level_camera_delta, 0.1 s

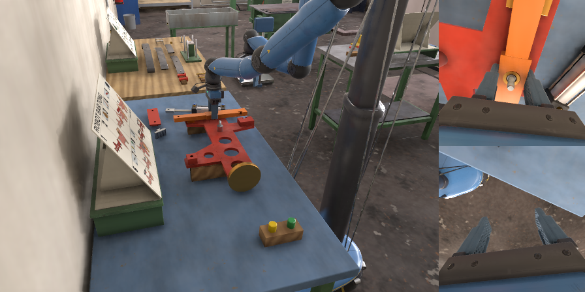R 153 618 1600, 0 100 0, -75 0 66, 78. L -26 676 1341, -1 100 -4, -26 4 96, 44. Base. Camera 765, 0 54 84, 100 0 0

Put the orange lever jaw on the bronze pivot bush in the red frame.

R501499500 L501496499499500499490 B500500500
